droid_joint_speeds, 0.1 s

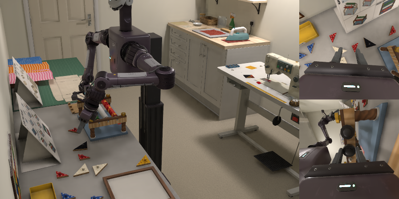R joints 46 76 -119 99 13 69 -60, 232 -190 106, -4 100 0, 0 0 -100, 39. L joints 113 100 -116 121 -64 -1 -100, 418 376 212, 36 -21 -91, -51 -86 0, 42. Torso joints 800. Base. Camera 655 1797 997, -36 -84 -41, -92 38 1

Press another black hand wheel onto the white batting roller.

[0.01, 0.00, -0.01, 0.05, -0.02, -0.05, -0.02, 0.73, 0.00, 0.00, 0.00, 0.00, 0.00, 0.00, 0.00, 0.62, 0.000, 0.000, 0.000, 0.00]
